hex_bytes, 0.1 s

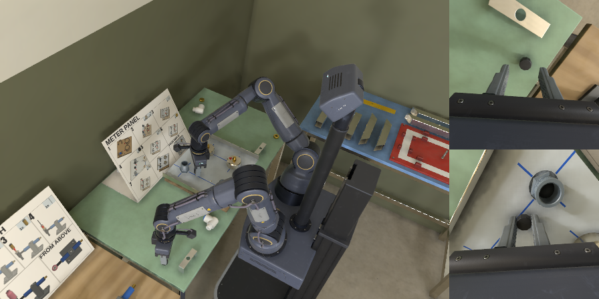R 5 1219 1088, 0 100 0, -25 0 97, 23. L -85 1233 698, 0 100 0, -12 0 -99, 48. Base. Camera 1296, 7 70 71, 99 -10 0

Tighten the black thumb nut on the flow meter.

8008008008067FEAB8FF3800800800800800800909800800800
